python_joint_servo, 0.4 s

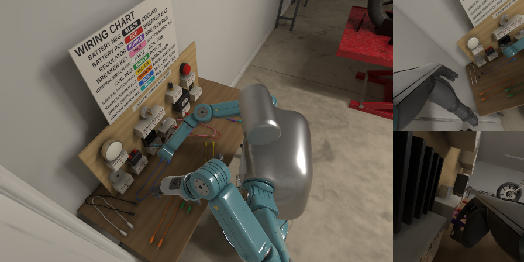R joints 95 -7 -122 51 -116 116 -10, 596 -174 855, 36 -49 -79, -29 -87 41, 1, tips 17 34 107, 18 56 109, 6 45 62. L joints 33 123 32 108 125 -92 32, 329 341 1283, 0 0 -100, -100 0 0, 96, tips 15 12 123, 21 -106 124, 4 -106 125. Torso joints 234. Base. Camera 171 576 1927, 20 -59 -78, -97 -25 -6
right.servo_j([1.653, -0.126, -2.130, 0.894, -2.030, 2.018, -0.180])
right.gripper.move(0.001)
right.move_thumb(0.017, 0.034, 0.107)
right.move_index(0.018, 0.056, 0.109)
right.move_middle(0.006, 0.045, 0.062)
left.servo_j([0.581, 2.155, 0.556, 1.878, 2.180, -1.610, 0.560])
left.gripper.move(0.096)
left.move_thumb(0.015, 0.012, 0.123)
left.move_index(0.021, -0.106, 0.124)
left.move_middle(0.004, -0.106, 0.125)
torso.move(0.234)
base.move(0.000, 0.000, 0.000)

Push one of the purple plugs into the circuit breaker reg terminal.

right.servo_j([1.653, -0.125, -2.130, 0.896, -2.030, 2.018, -0.178])
right.gripper.move(0.005)
right.move_thumb(0.017, 0.031, 0.107)
right.move_index(0.018, 0.059, 0.109)
